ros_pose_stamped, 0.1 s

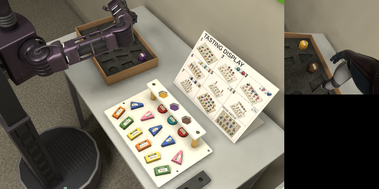R 598 -38 142, -1 -1 -100, 98 21 -1, 65, tips 13 1 104, 20 78 106, 5 78 105, -8 34 55, -18 33 50. Base. Camera -201 -980 1119, 43 45 -78, 72 -69 0
pose: {position: {x: 0.5980, y: -0.0375, z: 0.1422}, orientation: {x: -0.630, y: -0.777, z: 0.005, w: 0.001}}
gripper: {position: 0.0648}
thumb: {thumb_x: 0.0131, thumb_y: 0.0007, thumb_z: 0.1043}
index: {index_x: 0.0197, index_y: 0.0780, index_z: 0.1055}
middle: {middle_x: 0.0051, middle_y: 0.0782, middle_z: 0.1055}
ring: {ring_x: -0.0083, ring_y: 0.0338, ring_z: 0.0553}
little: {little_x: -0.0181, little_y: 0.0329, little_z: 0.0502}
base: {forward: 0.0000, left: 0.0000, turn_left: 0.000}

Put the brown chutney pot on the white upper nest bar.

pose: {position: {x: 0.6092, y: -0.0072, z: 0.1079}, orientation: {x: -0.617, y: -0.787, z: 0.001, w: 0.000}}
gripper: {position: 0.0647}
thumb: {thumb_x: 0.0130, thumb_y: 0.0004, thumb_z: 0.1042}
index: {index_x: 0.0198, index_y: 0.0779, index_z: 0.1051}
middle: {middle_x: 0.0050, middle_y: 0.0788, middle_z: 0.1053}
ring: {ring_x: -0.0084, ring_y: 0.0338, ring_z: 0.0547}
little: {little_x: -0.0179, little_y: 0.0329, little_z: 0.0503}
base: {forward: 0.0001, left: -0.0001, turn_left: 0.000}
